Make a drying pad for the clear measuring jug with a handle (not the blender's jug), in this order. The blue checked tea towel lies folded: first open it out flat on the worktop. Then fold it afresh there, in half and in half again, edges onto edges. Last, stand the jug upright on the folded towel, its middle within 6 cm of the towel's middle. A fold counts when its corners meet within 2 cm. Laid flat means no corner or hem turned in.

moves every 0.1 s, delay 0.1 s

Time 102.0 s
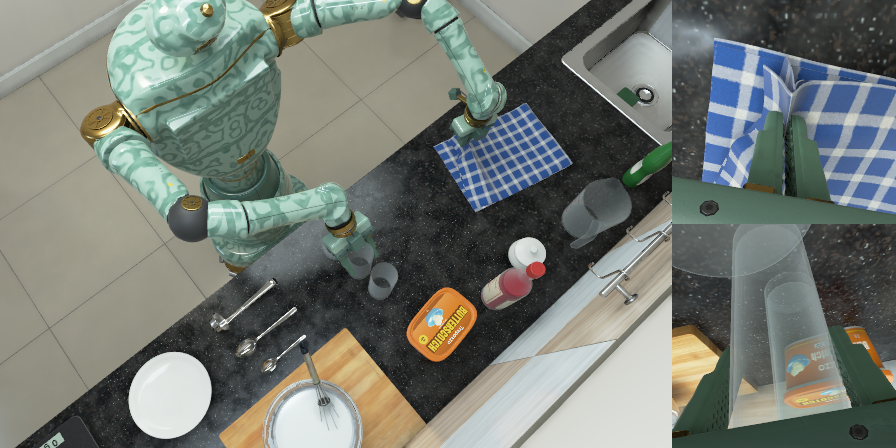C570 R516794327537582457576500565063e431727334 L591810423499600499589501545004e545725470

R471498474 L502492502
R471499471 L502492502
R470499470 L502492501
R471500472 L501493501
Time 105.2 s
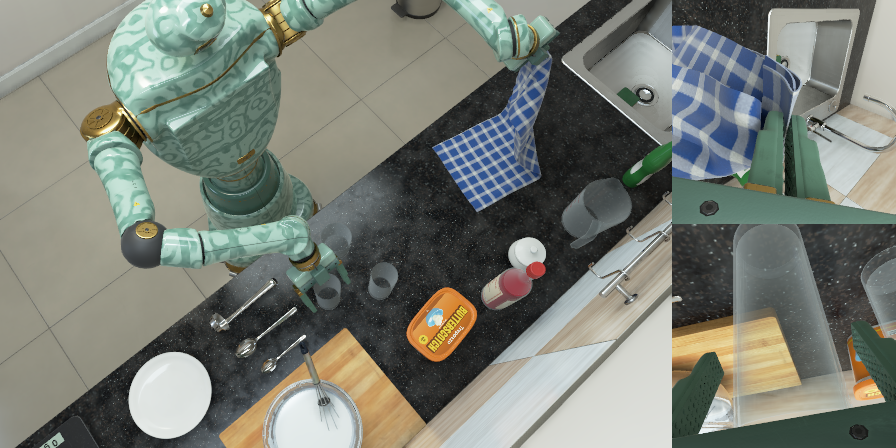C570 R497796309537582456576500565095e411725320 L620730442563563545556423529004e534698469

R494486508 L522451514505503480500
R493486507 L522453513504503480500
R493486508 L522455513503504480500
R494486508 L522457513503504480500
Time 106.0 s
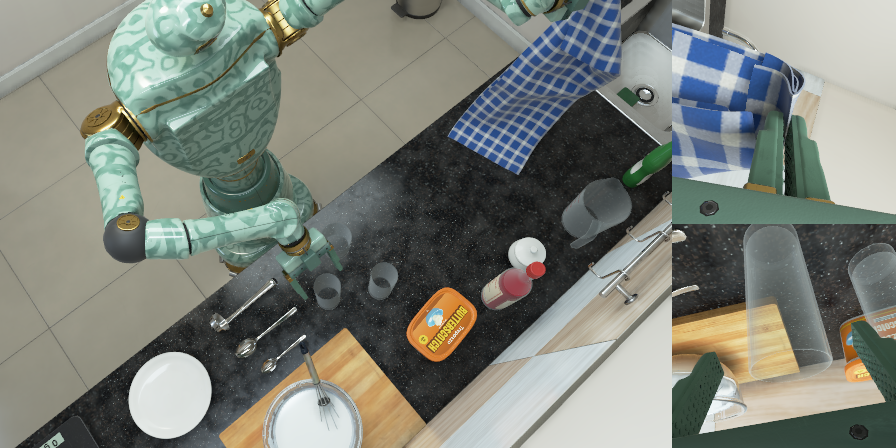C570 R492784315537582456576500565095e406716320 L639692454590516542509402517004e532695474

R493487508 L522457513503504480500
R493488508503503499500 L522457512503505480500
R491489509504506499497 L518462510502505481500
R491490508505507499500 L499488500499503492500
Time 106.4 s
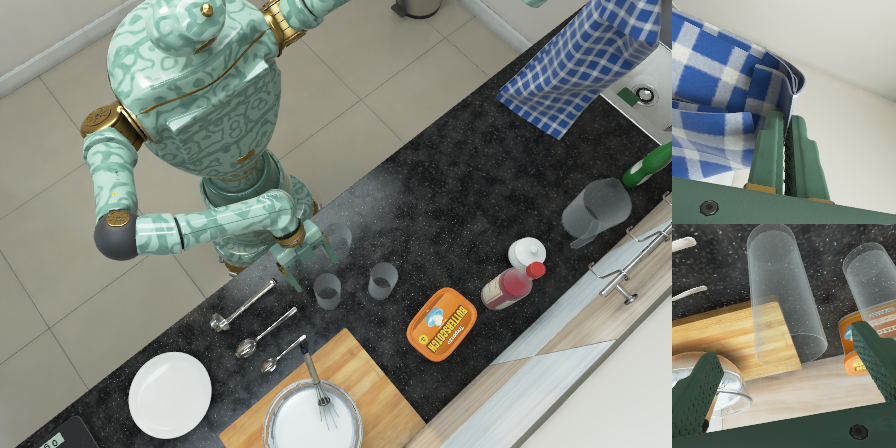C570 R489779318537583457578497562095e404713321 L648674459592489537483402513004e533697471

R491491508506508499500 L478518488496502503500
R491493507507509498500 L464534481494501510500
R491495507507509498496 L461540480493500514500
R492496506507509499500 L462543479493500516500
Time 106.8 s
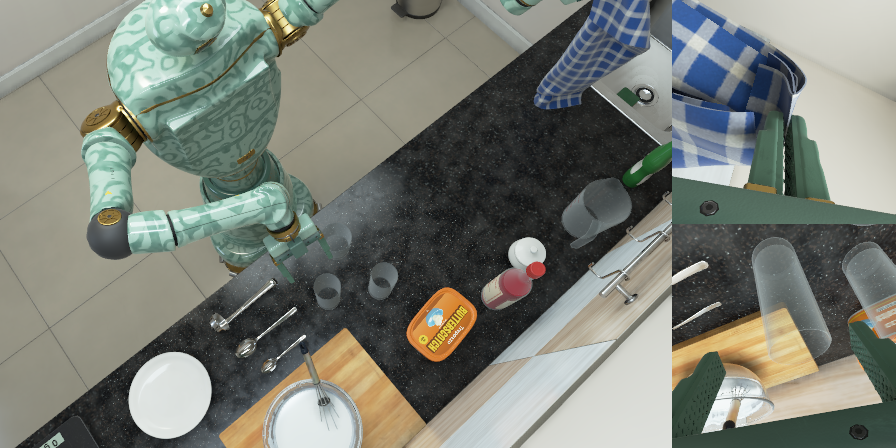C570 R486776322534586461585490552088e402711321 L639681454594494535487403519004e531695478

R492496505507510499500 L463544479493500516500
R492496506507511499500 L462544480493499516500
R491496507508511499496 L461544480493499516500
R491497507508511499500 L461544479493499516500
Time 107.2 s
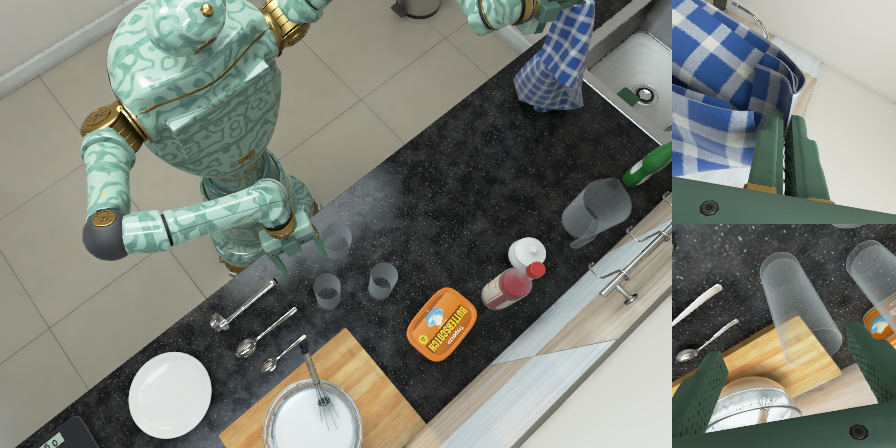C570 R483775324529589465591484537084e400711320 L624699445592517534507404529004e529694484

R491497507508512499497 L461545479493499516500
R492497506507513499500 L461545479493499517500
R491497506507513499500 L461545479493499517500
R491496507507512500500 L461545479493499517500
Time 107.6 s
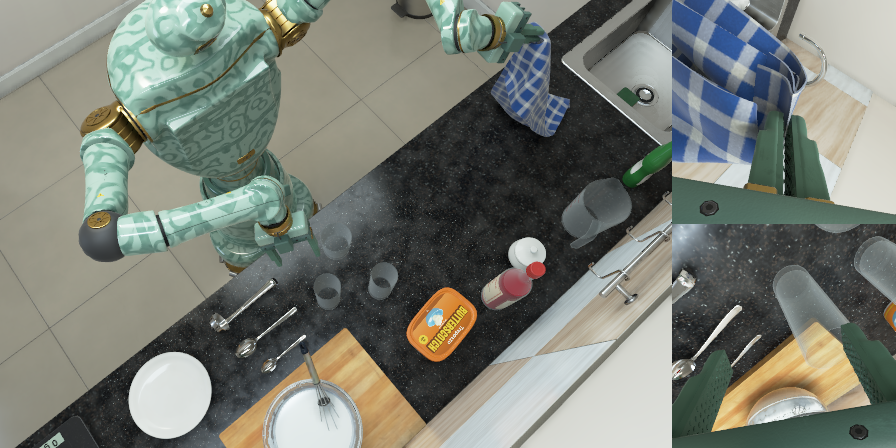C570 R479773327525592470596480518081e398711320 L608717436586540532527411538004e527691483

R491496507508512500496 L460545479493499517500
R492497506507513500500 L460545479493499517500e505504493
R491497506507513500500 L460545479493500516500e510510494
R492497507507513500500 L461545479493499516500e508508492
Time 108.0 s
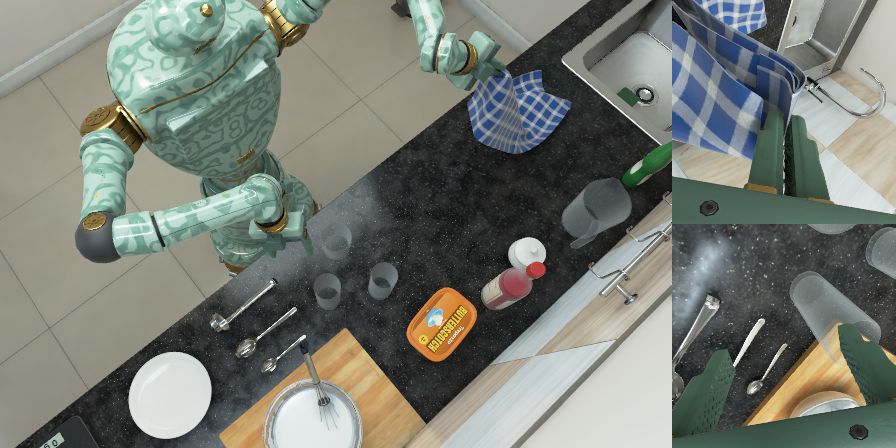C570 R475772329520595476598478498077e397711319 L592736427575560527545424547004e527690480

R491497507507513501496 L461545480493499517500e506505489
R491497507506513501500 L460544479494499517500e506505488
R491496507506513501497 L460545479493499517500
R492496507506513501500 L460545479493499517500
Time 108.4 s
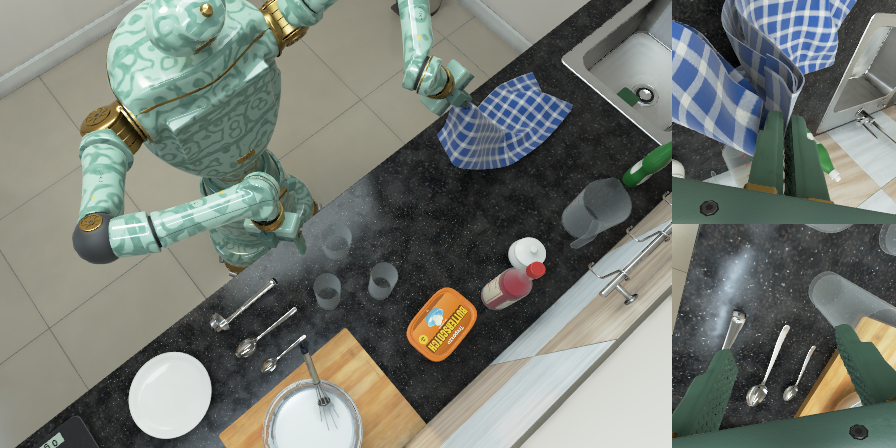C570 R472771332516597481595480477070e396711319 L577754418560577521559439553004e530692476

R492497506506513501500 L460544479493499517500
R491497506506513502500 L459544479493499516500
R491497507506513502496 L459544479493499516500e511516486
R492496507505513502500 L460544479493499517500e513520486
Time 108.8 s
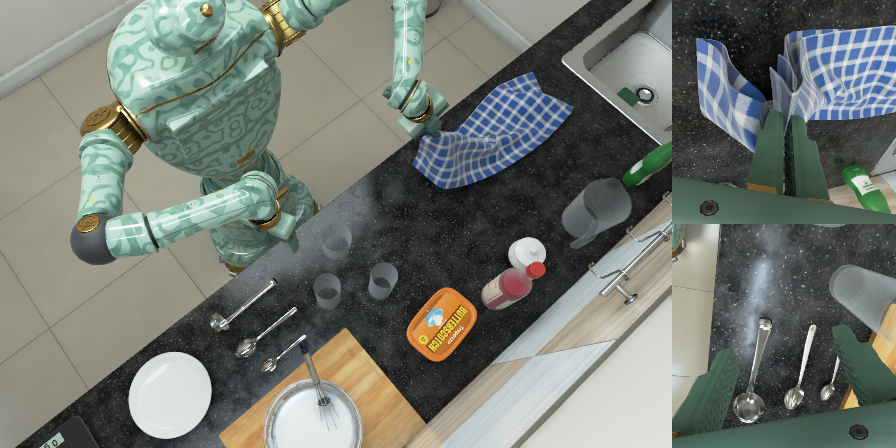C570 R469770334511599487589485458066e394711318 L561772409542590514569459559004e532695469

R491497507505513502500 L461544480493499517500e512521484
R491496506505513502500 L461543480493499517500e512523485
R491497506505514503496 L460543479493499516500e512525484
R492496507505514503500 L460543479493499516500e511526483
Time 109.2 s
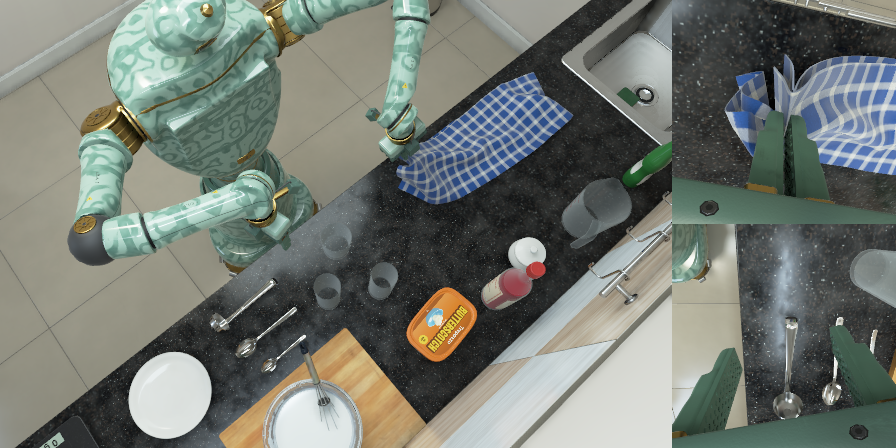C570 R465768337506600493580491440062e393712318 L546790400520598506575480563004e537703463

R492497507505513503500 L461543480494499516500e510528482
R492497506504511503500 L463541481494499515500
R493498505503510503500 L468538482495499513500
R496498504502506501500 L476531487496499508500
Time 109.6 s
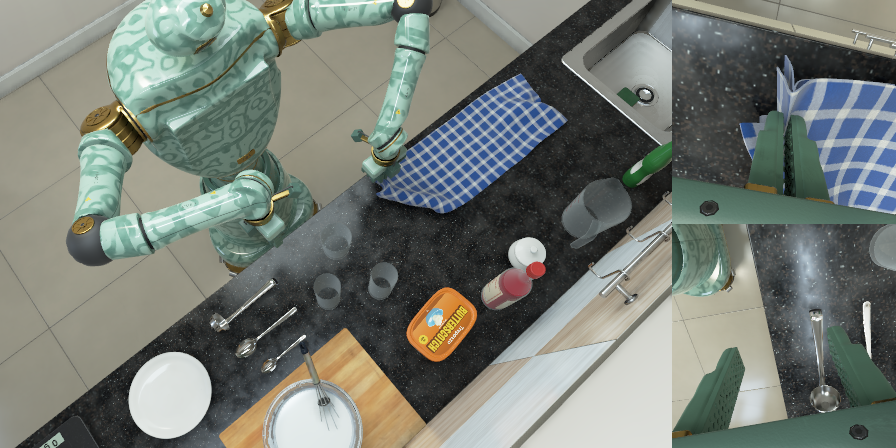C570 R462767340501600499568498427062e393712318 L531808391501600498577501564004e541714454

R498499502501502500497 L485523492498499504500
L492513496
hold
hold
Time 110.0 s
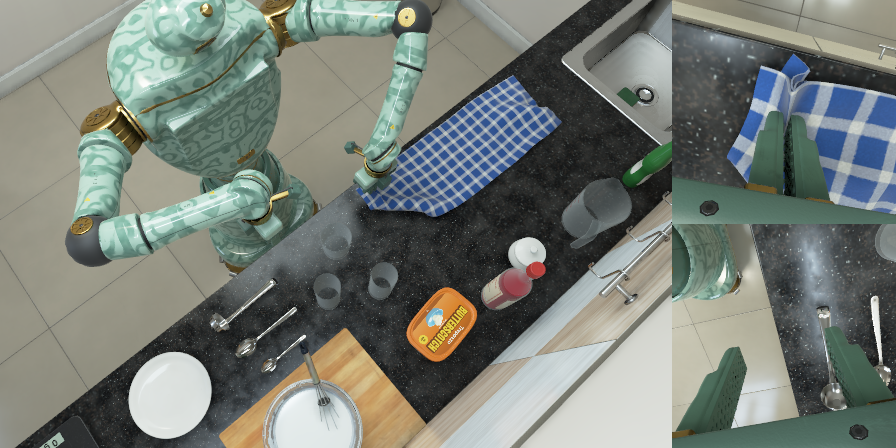C570 R461767340501600500565500424059e392712318 L526816388496600496576506565004e542720449

hold
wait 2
L496508498
L493515495500500500516
L491513493
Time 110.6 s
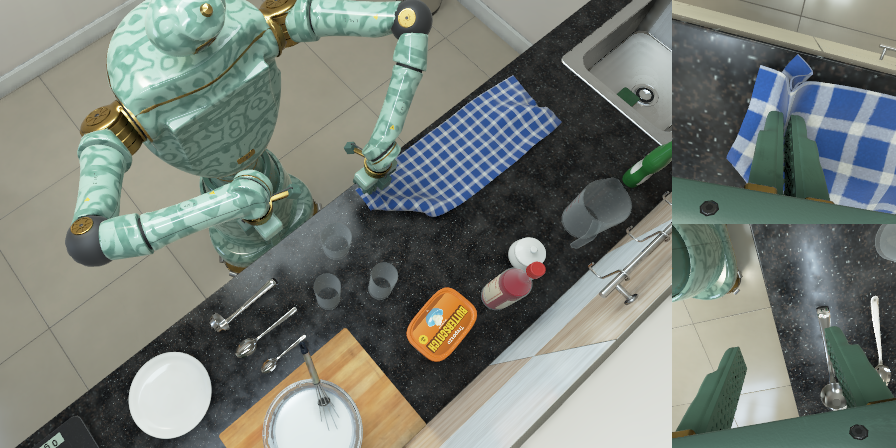C570 R461767340500600500565500424059e392712318 L525817388495600496576506565004e542721448

L491505493500500500522
L491504494e499506493
L492505494499500501520e500507495
L491504493e501509497
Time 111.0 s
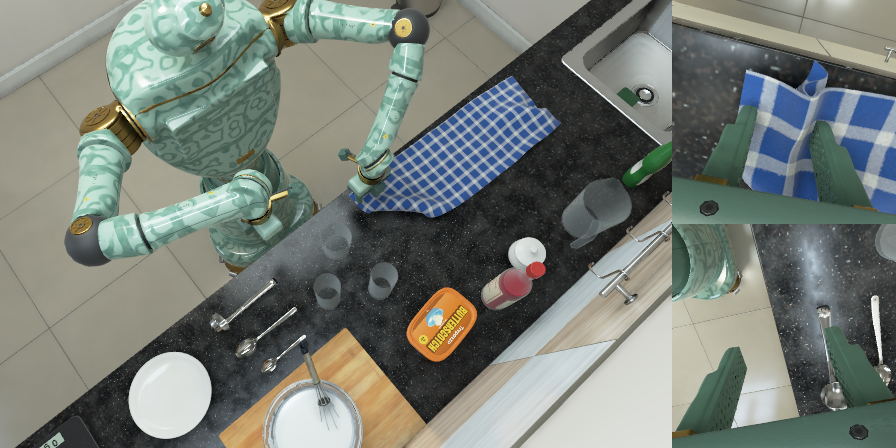C570 R461767340501600500565500424059e392712318 L522819385496600497576505565040e541722443

L492505494e502512498
hold
hold
hold
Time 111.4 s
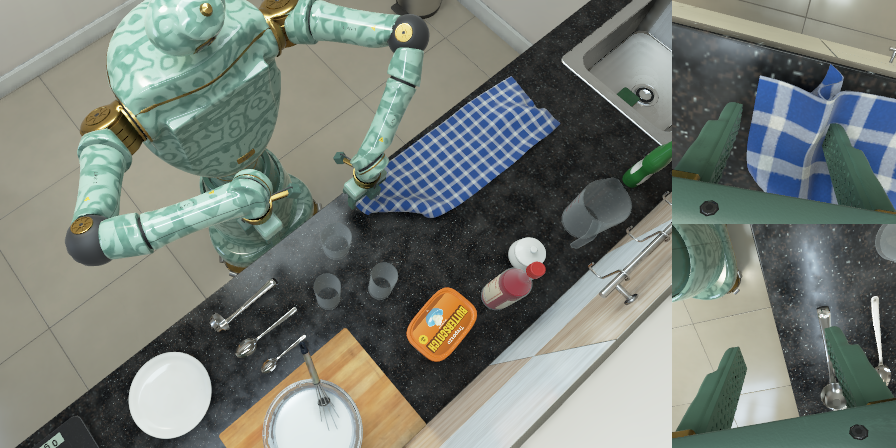C570 R461767340500600500565500424059e392712318 L519819382496600497576505565060e541724441

hold
R502500501 L503484503499501501500
R504500502 L509465508500504500500
R506499505 L522460517500509499500e505482534
